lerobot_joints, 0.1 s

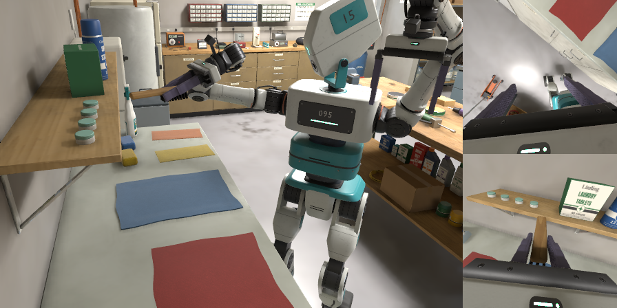R joints 105 56 -62 111 -139 108 61, 554 -400 423, 78 -50 -38, -54 -84 0, 40. L joints 162 19 -141 59 -29 115 -158, 406 241 458, 0 0 -100, 0 -100 0, 128. Torso joints 351. Camera 1374 258 723, -80 -42 -43, -47 88 2
{"right_j1.pos": 104.8, "right_j2.pos": 55.6, "right_j3.pos": -62.4, "right_j4.pos": 110.6, "right_j5.pos": -139.2, "right_j6.pos": 107.9, "right_j7.pos": 61.4, "right_grip.pos": 31, "left_j1.pos": 161.9, "left_j2.pos": 19.1, "left_j3.pos": -141.1, "left_j4.pos": 58.7, "left_j5.pos": -29.0, "left_j6.pos": 115.2, "left_j7.pos": -158.0, "left_grip.pos": 100, "t1.pos": 350.8}

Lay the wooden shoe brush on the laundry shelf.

{"right_j1.pos": 113.2, "right_j2.pos": 47.9, "right_j3.pos": -72.0, "right_j4.pos": 99.7, "right_j5.pos": -142.0, "right_j6.pos": 111.7, "right_j7.pos": 64.4, "right_grip.pos": 0, "left_j1.pos": 161.9, "left_j2.pos": 19.1, "left_j3.pos": -141.0, "left_j4.pos": 58.7, "left_j5.pos": -28.9, "left_j6.pos": 115.2, "left_j7.pos": -158.0, "left_grip.pos": 100, "t1.pos": 351.3}
